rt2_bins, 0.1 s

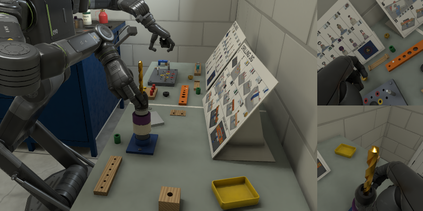R 430 -254 975, 45 15 -88, 31 -95 0, 37, tips 15 20 125, 24 72 125, 5 70 126, -10 43 56, -22 42 51. L 432 273 971, 0 -1 -100, -100 0 0, 33, tips 15 -14 108, 16 -80 109, 6 -44 74, -10 -41 66, -22 -40 60. Base. Camera 595 -978 1334, -13 88 -46, 99 14 -1

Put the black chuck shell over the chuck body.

0 128 127 128 128 128 144 154 128 127 128 128 129 128 128 129 128 128 128 128 128 128 128 128 128 128 128 128 128 168 128 128 128 128 128 128 128 128 128 128 128 128 128 128 128 128 128 128
